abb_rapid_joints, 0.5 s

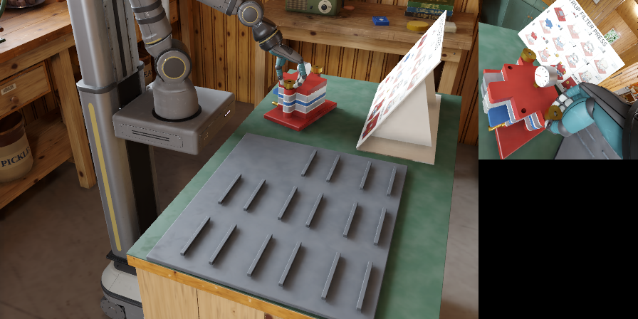R joints -33 -24 -25 136 -16 30 8, 395 45 123, 0 0 -100, 98 17 0, 23, tips 13 21 104, 18 57 105, 3 57 105. Torso joints 490. Base. Camera 728 -1112 657, -32 77 -55, 92 38 -1
MoveAbsJ [-33.1,-24.0,-24.9,135.6,-15.9,30.0,7.9], vmax, fine, tool0;
g_MoveTo 23.2;
Set_thumb [13.1,21.1,104.2];
Set_index [18.4,57.1,105.2];
Set_middle [3.0,56.7,105.3];
Set_torso [489.8];
Set_base [0.0,0.0,0.0];

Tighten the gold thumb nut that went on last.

MoveAbsJ [-16.4,-21.4,-2.6,135.3,-28.3,35.1,44.2], vmax, fine, tool0;
g_MoveTo 8.2;
Set_thumb [15.0,46.7,94.7];
Set_index [17.1,37.3,98.2];
Set_middle [4.1,45.7,101.3];
